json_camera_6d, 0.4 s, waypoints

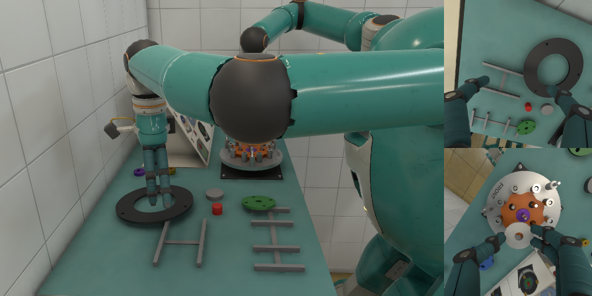R 80 -63 1005, -1 92 38, -75 25 -62, 38, tips 0 -28 145, 12 28 146, -12 27 146. L -128 67 690, 1 92 39, -23 -38 89, 120, tips 0 58 145, 12 -55 147, -12 -104 128. Base. Camera 452, 0 -92 -39
{"right": {"position": [0.080, -0.063, 1.005], "rotation": [0.667, 0.294, -0.685, -0.745, 0.246, -0.620], "gripper": 0.038, "thumb": [0.000, -0.028, 0.145], "index": [0.012, 0.028, 0.146], "middle": [-0.012, 0.027, 0.146]}, "left": {"position": [-0.128, 0.067, 0.690], "rotation": [-0.973, 0.097, -0.211, -0.232, -0.381, 0.895], "gripper": 0.120, "thumb": [0.000, 0.058, 0.145], "index": [0.012, -0.055, 0.147], "middle": [-0.012, -0.104, 0.128]}, "base": [0.000, 0.000, 0.000]}

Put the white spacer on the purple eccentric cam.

{"right": {"position": [0.083, -0.041, 0.986], "rotation": [0.699, 0.276, -0.660, -0.715, 0.256, -0.650], "gripper": 0.024, "thumb": [0.000, -0.017, 0.143], "index": [0.012, 0.019, 0.145], "middle": [-0.012, 0.019, 0.145]}, "left": {"position": [-0.128, 0.066, 0.690], "rotation": [-0.973, 0.096, -0.212, -0.232, -0.382, 0.894], "gripper": 0.120, "thumb": [0.000, 0.058, 0.145], "index": [0.012, -0.055, 0.147], "middle": [-0.012, -0.105, 0.127]}, "base": [0.000, 0.000, 0.000]}
